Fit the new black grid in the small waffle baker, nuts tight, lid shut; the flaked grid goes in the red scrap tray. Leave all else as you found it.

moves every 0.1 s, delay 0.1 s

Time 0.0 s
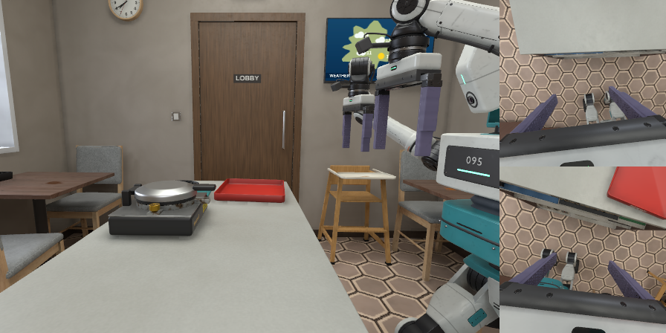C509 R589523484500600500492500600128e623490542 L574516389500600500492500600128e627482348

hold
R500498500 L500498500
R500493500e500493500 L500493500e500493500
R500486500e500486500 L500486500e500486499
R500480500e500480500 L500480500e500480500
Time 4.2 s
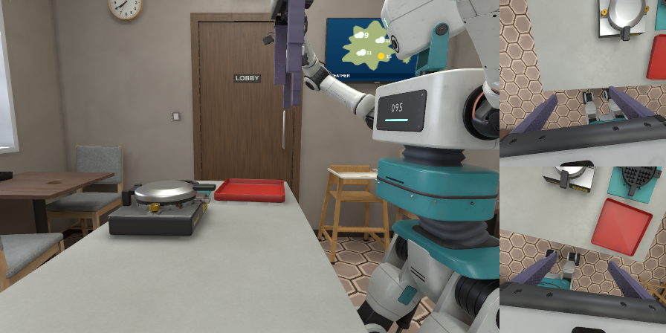C509 R531488481500600500492500600128e562455538 L516481385500600500491500600128e571447344

B511501558
L501500499 B512500565
R500500499 L500500499 B513500571
B514501575
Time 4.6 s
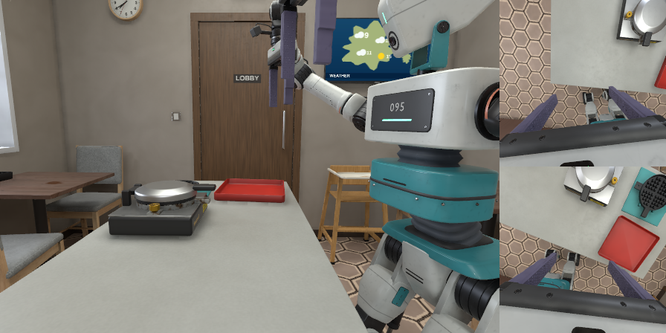C509 R519488461500600500474500596128e538455521 L523481364500600500473500596128e585447332

B514501576
B513501575
B513501572
B512501567
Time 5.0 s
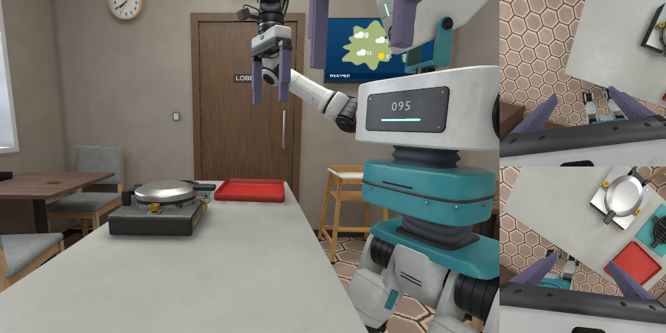C509 R511488433501600500452500588128e515455496 L536481339500600500452500588128e603447323

B511501561
B509500552
B507500542
B505500531
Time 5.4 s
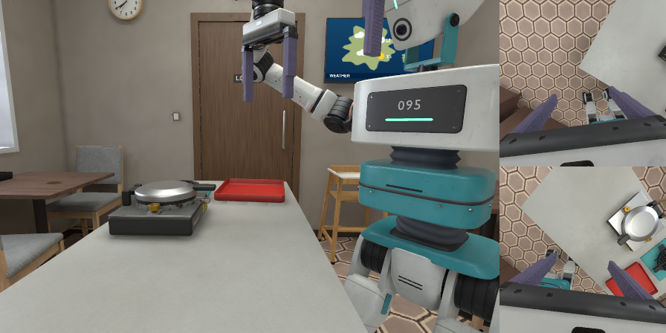C509 R508488411500600500437500578128e502455476 L550481323499600500437499578128e618447320

R500500501 L500500501 B503500519
R500500501 L499500501
R499500502
hold
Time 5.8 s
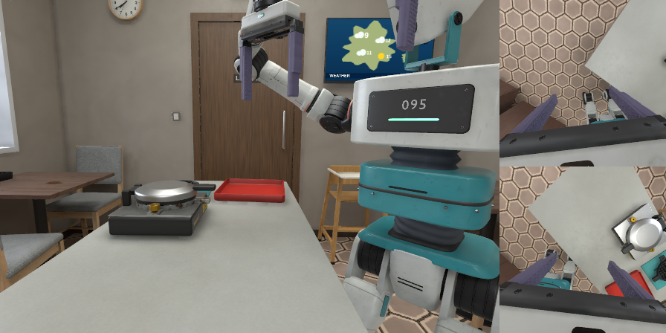C509 R508488405500600500434500575128e500455472 L554481320500600500433500575128e620447319

hold
hold
hold
hold
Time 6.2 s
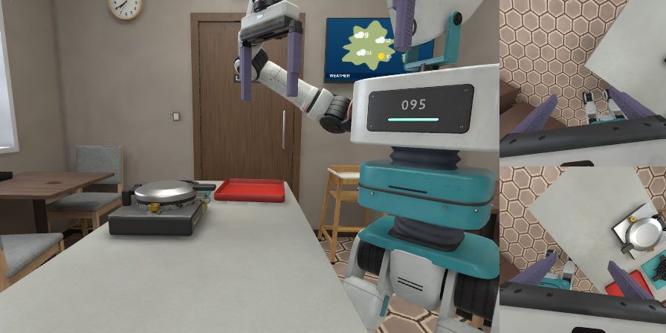C509 R508488406500600500434500575128e500455472 L554481320500600500434500575128e620447319

R490505512500505500500e502500516
R480510524500509500500e504501530
R476512528500511500500e505502534
R477511527500511500500e507501531
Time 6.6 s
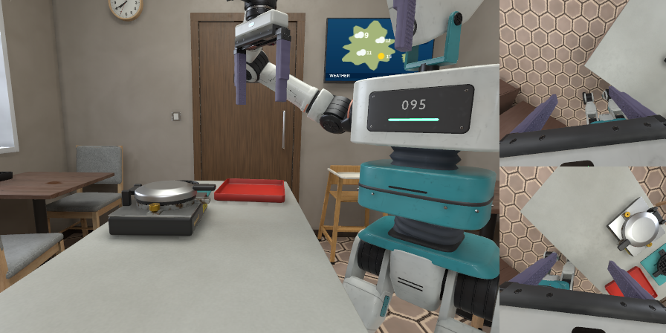C509 R501492414500600500443500582128e502456482 L554481320500600500434500575128e620447319

R478511527500511500500e508503530
R479511528500511500500e506508528
R478509529500511500500e502512524
R477508528500511500500
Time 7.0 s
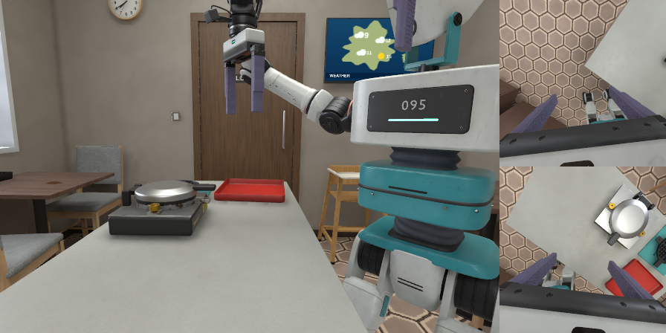C509 R492496426501600499457501590128e504459494 L554481320500600500434500575128e620447319

R478509527501511501500
R479511527501511501500
R479511528501511500500
R478511528500511500500e504515517
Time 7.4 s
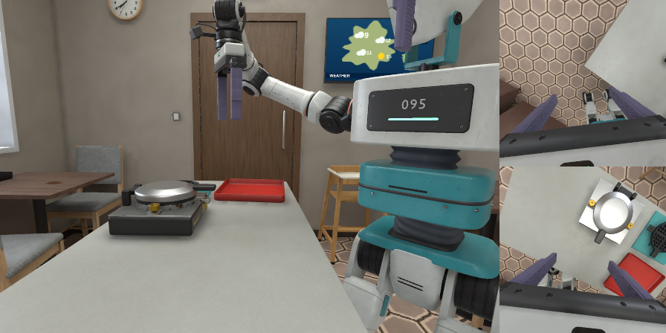C509 R483501438501600500473501596128e504467502 L554481320500600500434500575128e620447319

R477511528500511501500e506511517
R478510527501511501500e506509515
R479510527501511500500e506508513
R479511528500511500500e506509513
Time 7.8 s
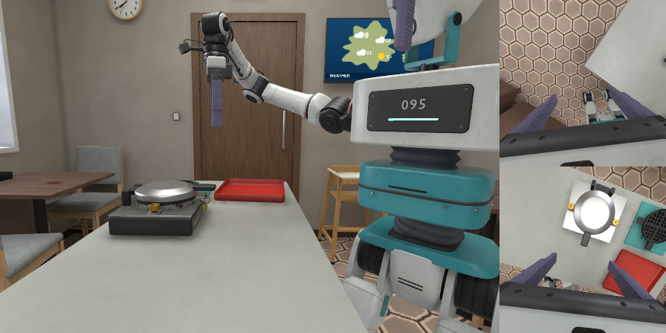C509 R473506451501600500490500599128e507471509 L554481320500600500434500575128e620447319

R479511529500511501500e505510512
R480510527501510501500e504510510
R488506517501506500500e502505505
hold
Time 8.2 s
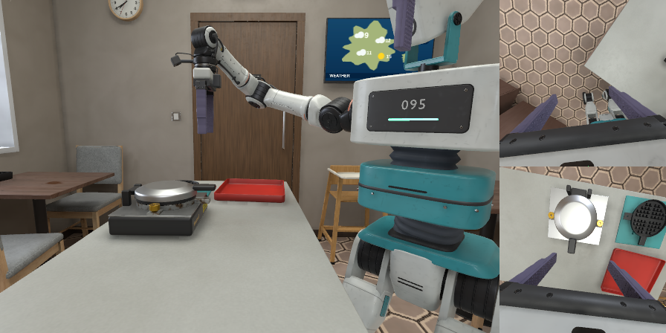C509 R466510462501600499503501600128e509475513 L553481320500600500434500575128e620447319

R500500500
hold
R500501499500500501460
R502508496500500505460
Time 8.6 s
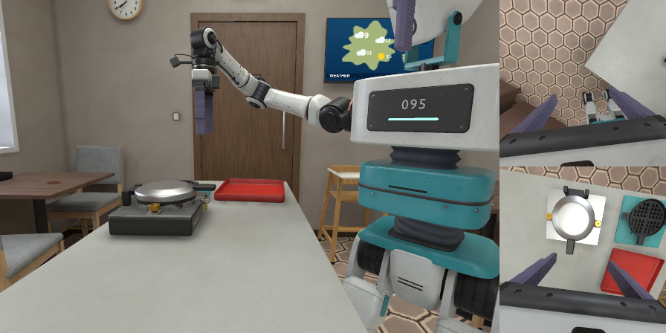C509 R466510462500600500504500600128e509475513 L554481320500600500434500575128e620447319

R505515493500500508460
R506518492500500510500e501523508
R506518492500500510500e501524507
R506519493500500509460
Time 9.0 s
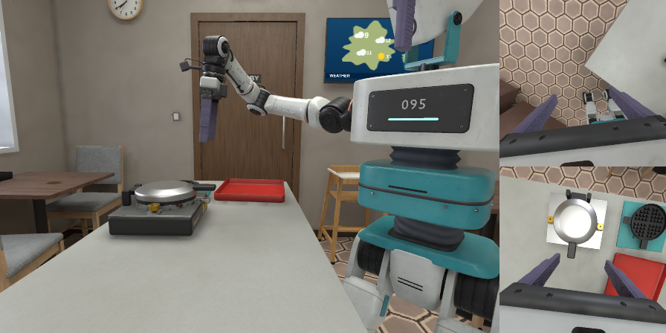C509 R468517458486599501504500600089e510484517 L554481320500600500434500575128e620447319

R506519493500500509471
R506518492499500509500
R506518491499499510500
R506518492500499510500
